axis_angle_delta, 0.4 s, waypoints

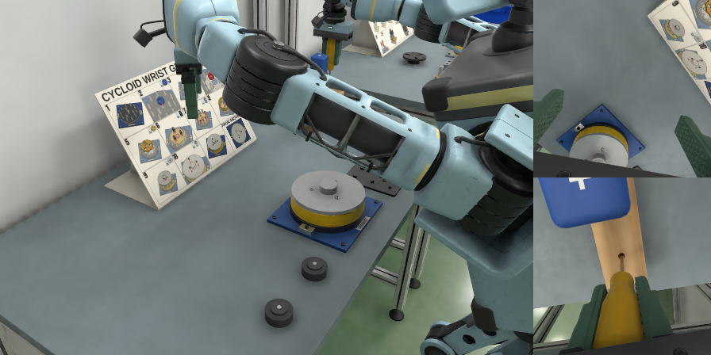R 636 -470 186, 1 0 -100, 100 7 1, 27. L 618 188 300, 0 0 -100, 60 -80 0, 110. Base. Camera 12 855 688, 46 -70 -54, -84 -54 0

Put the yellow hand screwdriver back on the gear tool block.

right position: 0.0 0.0 -1.0; gripper: 0.0
left position: 0.0 0.0 0.0
base: 0.0 0.0 0.0
